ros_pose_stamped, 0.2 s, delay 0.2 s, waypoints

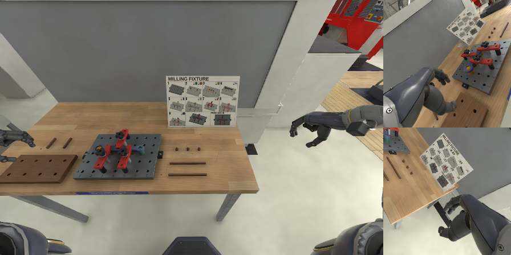R 434 -396 1093, 0 0 -100, 90 44 0, 41, tips 15 19 124, 24 74 125, 7 75 126, -10 40 66, -21 39 60. L 408 621 1055, 21 -13 -97, -82 51 -25, 51, tips 15 -14 124, 24 -80 125, 6 -80 125, -10 -40 66, -21 -39 60. Base. Head 0 46. Camera 113 1 1480, 70 0 -72, 0 -100 0
right_pose: {position: {x: 0.4336, y: -0.3963, z: 1.0931}, orientation: {x: -0.531, y: -0.847, z: -0.001, w: 0.002}}
right_gripper: {position: 0.0405}
right_thumb: {thumb_x: 0.0154, thumb_y: 0.0189, thumb_z: 0.1245}
right_index: {index_x: 0.0242, index_y: 0.0740, index_z: 0.1251}
right_middle: {middle_x: 0.0067, middle_y: 0.0748, middle_z: 0.1258}
right_ring: {ring_x: -0.0097, ring_y: 0.0401, ring_z: 0.0659}
right_little: {little_x: -0.0210, little_y: 0.0386, little_z: 0.0599}
left_pose: {position: {x: 0.4079, y: 0.6207, z: 1.0546}, orientation: {x: -0.482, y: 0.867, z: -0.110, w: 0.060}}
left_gripper: {position: 0.0509}
left_thumb: {thumb_x: 0.0152, thumb_y: -0.0141, thumb_z: 0.1242}
left_index: {index_x: 0.0238, index_y: -0.0796, index_z: 0.1252}
left_middle: {middle_x: 0.0063, middle_y: -0.0804, middle_z: 0.1249}
left_ring: {ring_x: -0.0103, ring_y: -0.0400, ring_z: 0.0658}
left_little: {little_x: -0.0212, little_y: -0.0388, little_z: 0.0597}
base: {forward: 0.0000, left: 0.0000, turn_left: 0.000}
head: {pan: -0.003, tilt: 0.798}

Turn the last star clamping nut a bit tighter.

finished: true
